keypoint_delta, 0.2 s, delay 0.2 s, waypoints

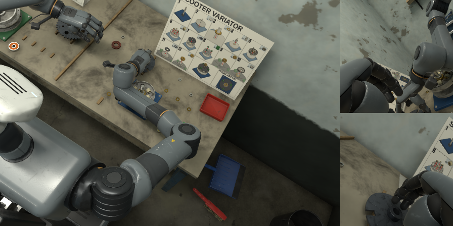R 52 1074 678, 13 94 31, 51 -33 80, 73, tips 12 -8 123, 27 81 125, 6 83 125, -14 43 56. L -136 920 667, 52 84 -13, -82 54 21, 31, tips 17 -23 123, 26 -70 124, 6 -71 125, -15 -71 121. Base. Camera 1106, 16 91 38, 99 -17 0

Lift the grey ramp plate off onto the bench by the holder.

R500499498495503491505496508t499492497i500500500m500499500r500500500 L501500500502498500495503502t500500500i500501500m500500500r500500500 B500500500
